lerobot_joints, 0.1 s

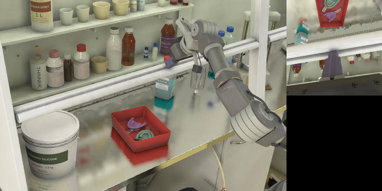R joints -37 62 -117 91 74 75 -21, 551 -207 1237, 46 -46 -76, 70 71 0, 0. Torso joints 85. Camera 523 1180 1869, 7 -87 -49, -99 -11 6
{"j1.pos": -36.7, "j2.pos": 62.2, "j3.pos": -116.8, "j4.pos": 90.6, "j5.pos": 74.0, "j6.pos": 75.1, "j7.pos": -21.2, "grip.pos": 0, "t1.pos": 84.8}

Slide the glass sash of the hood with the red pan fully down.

{"j1.pos": -40.2, "j2.pos": 67.0, "j3.pos": -114.0, "j4.pos": 100.5, "j5.pos": 78.2, "j6.pos": 70.8, "j7.pos": -25.2, "grip.pos": 0, "t1.pos": 85.0}
